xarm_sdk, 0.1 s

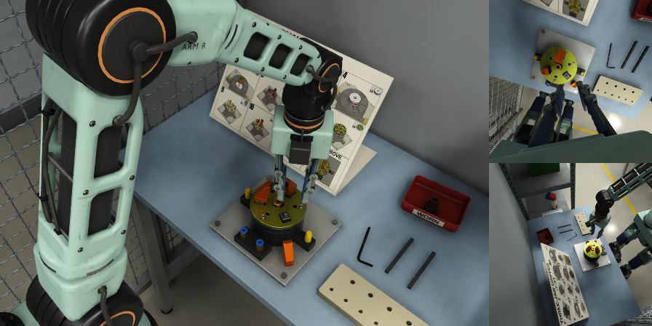R 439 -20 192, 0 1 -100, 56 -83 0, 32. Base. Camera -28 -317 867, 50 45 -74, 67 -74 1
arm.set_servo_cartesian([438.7, -20.5, 191.8, -179.8, -0.4, 34.3])
arm.set_gripper_position(197)
base.move(0.0, 0.0, 0.0)

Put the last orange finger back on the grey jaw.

arm.set_servo_cartesian([417.3, -40.0, 182.8, -179.9, 0.1, 48.8])
base.move(0.1, 0.0, 0.0)
